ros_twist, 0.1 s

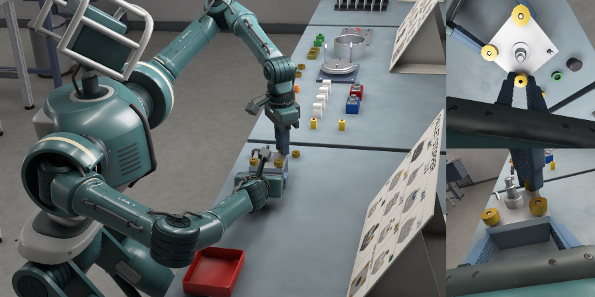R 397 143 26, -4 95 -29, 100 4 0, 84. L 426 206 76, 0 0 -100, -57 82 0, 20. Base. Camera 796 -1417 943, -27 84 -46, 96 27 -7

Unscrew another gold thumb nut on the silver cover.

right_twist: {linear: {x: 0.000, y: 0.000, z: 0.000}, angular: {x: 0.00, y: 0.00, z: 0.00}}
right_gripper: {position: 0.074}
left_twist: {linear: {x: 0.000, y: 0.000, z: 0.000}, angular: {x: 0.00, y: -0.02, z: 2.15}}
left_gripper: {position: 0.000}
cmd_vel: {linear: {x: 0.000, y: 0.000}, angular: {z: 0.00}}
